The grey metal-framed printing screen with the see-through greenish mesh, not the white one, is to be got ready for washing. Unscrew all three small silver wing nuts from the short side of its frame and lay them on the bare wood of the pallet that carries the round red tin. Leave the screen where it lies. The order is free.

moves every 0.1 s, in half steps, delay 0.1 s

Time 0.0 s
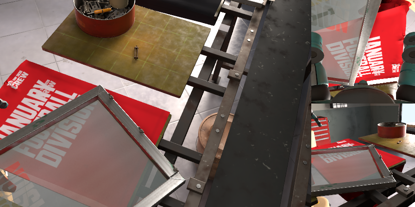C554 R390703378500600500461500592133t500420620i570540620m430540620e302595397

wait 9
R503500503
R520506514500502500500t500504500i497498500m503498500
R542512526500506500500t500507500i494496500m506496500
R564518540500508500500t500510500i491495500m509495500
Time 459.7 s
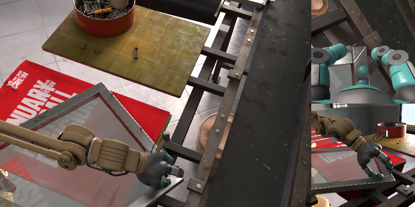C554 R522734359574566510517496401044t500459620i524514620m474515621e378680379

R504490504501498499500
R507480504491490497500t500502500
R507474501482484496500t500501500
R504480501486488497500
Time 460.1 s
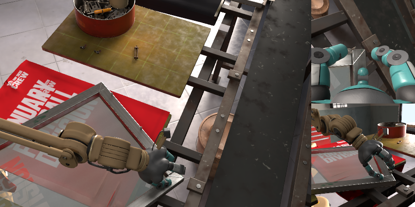C554 R523731360574566511521491403051t500460620i524514620m465520624e378680379

R501490501496494499500t500499500
hold
R499500499
Rm495503498
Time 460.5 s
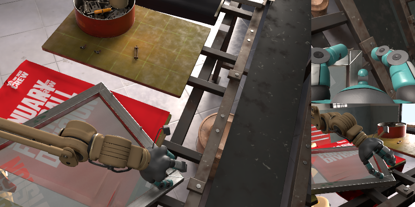C554 R524730359574566511526487404054t500460620i524514620m462522624e378680379

Rm510494499
Rm510494499
Rm509495500
Rm510494499
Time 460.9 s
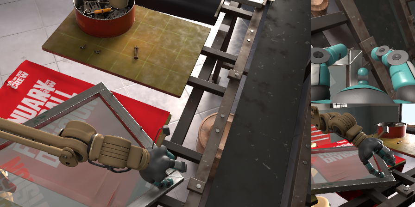C554 R524730359574566511526487404048t500460620i524514620m469518624e378680379

Rm510494498
Rm511494497
hold
hold
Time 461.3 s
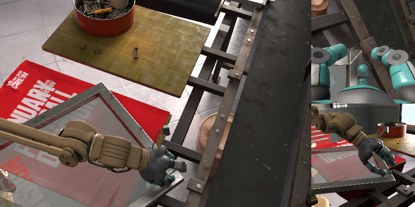C554 R524730359574566511526487404041t500460620i524514620m479512622e378680379

hold
R507502504493494499500
R513504507486488497500
R513508507489490497500
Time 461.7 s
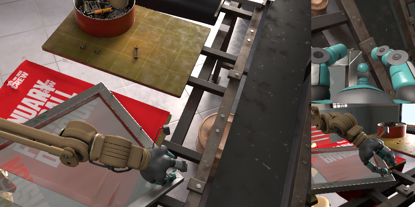C554 R525730360574566511529482406039t500460620i524514620m481511621e379683379

R510508504
R504514501
R500520500
R494514500
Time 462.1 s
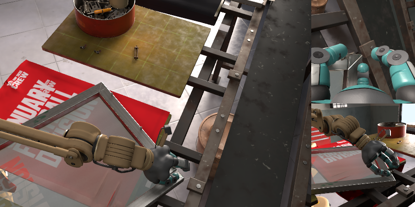C554 R526733361575565511531480407039t500460620i524514620m481511621e380686379

R489504497
R487500496
R489500495501502501500
R490500499509508503500t500501500
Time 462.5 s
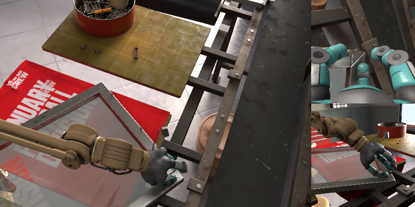C554 R524734360575565511531481407039t500459620i524514620m481511621e379683379

R489500503518516504500
R489502503524520504500t500502500
R490504502523520502500t500501500
R494506500514514503500
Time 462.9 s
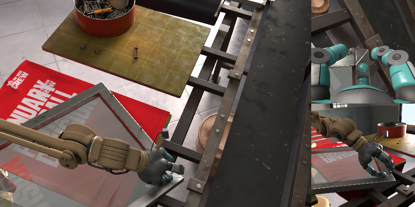C554 R522735360575566511518496402039t500461620i524514620m481511621e378679379

R497506500t500499500
hold
Rm498501501
Rm496502502
Rm494503502
Rt500509500m493504502
Rt500511503m492505503
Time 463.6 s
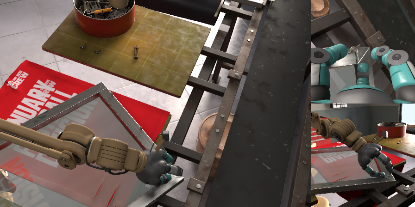C554 R522736360574566511516498401038t500460620i524514620m482510620e378679379

Rt500511503m491505503
R500504500t500511502m490505504
Rt500511501
Rt500511500m492504504
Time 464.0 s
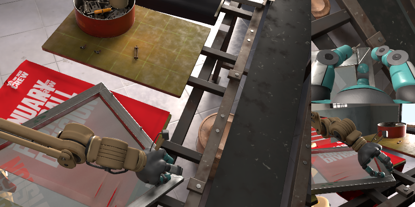C554 R521735361574566511516498401033t500469623i524514620m480511620e378679379

R501506499501500499500t500511499m494504504
Rt500511497m495503503
Rt500518492m496502503
Rt500524485m496502502
